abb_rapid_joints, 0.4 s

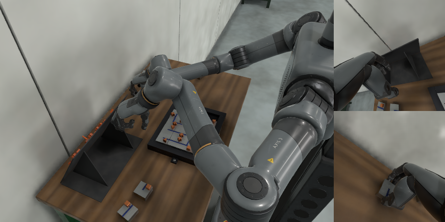R joints 47 14 -48 69 14 -69 57, 697 -22 25, 0 0 -100, 100 -6 0, 41, tips 16 18 123, 26 75 125, 6 75 124, -13 40 62. L joints 30 88 -31 133 53 -78 77, 533 301 212, 0 0 -100, -94 -34 0, 52, tips 17 -13 124, 27 -81 125, 6 -81 125, -13 -40 67. Torso joints 689. Base. Camera 194 770 836, 30 -65 -70, -91 -41 -1
T_ROB_R: MoveAbsJ [47.1,14.1,-47.9,68.6,13.6,-68.6,57.3], vmax, fine, tool0;
T_ROB_R: g_MoveTo 41.0;
T_ROB_R: Set_thumb [16.4,17.8,123.4];
T_ROB_R: Set_index [26.1,75.2,124.6];
T_ROB_R: Set_middle [5.6,75.4,124.3];
T_ROB_R: Set_ring [-13.2,40.2,62.2];
T_ROB_L: MoveAbsJ [29.6,87.9,-30.7,132.8,52.7,-77.9,77.0], vmax, fine, tool0;
T_ROB_L: g_MoveTo 52.2;
T_ROB_L: Set_thumb [16.8,-12.6,123.7];
T_ROB_L: Set_index [26.7,-81.2,124.9];
T_ROB_L: Set_middle [5.6,-81.3,124.9];
T_ROB_L: Set_ring [-13.1,-40.3,66.7];
Set_torso [688.6];
Set_base [0.0,0.0,0.0];

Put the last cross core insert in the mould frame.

T_ROB_R: MoveAbsJ [47.2,14.4,-47.4,70.1,13.6,-70.0,57.1], vmax, fine, tool0;
T_ROB_R: g_MoveTo 26.3;
T_ROB_R: Set_thumb [20.7,58.6,109.2];
T_ROB_R: Set_index [24.1,53.3,118.7];
T_ROB_R: Set_middle [5.6,54.4,117.3];
T_ROB_R: Set_ring [-13.2,41.3,57.6];
T_ROB_L: MoveAbsJ [29.5,88.1,-30.6,133.0,52.7,-77.8,77.1], vmax, fine, tool0;
T_ROB_L: g_MoveTo 52.3;
T_ROB_L: Set_thumb [16.5,-13.0,123.7];
T_ROB_L: Set_index [26.3,-81.6,124.8];
T_ROB_L: Set_middle [5.6,-81.7,124.9];
T_ROB_L: Set_ring [-13.3,-40.3,66.3];
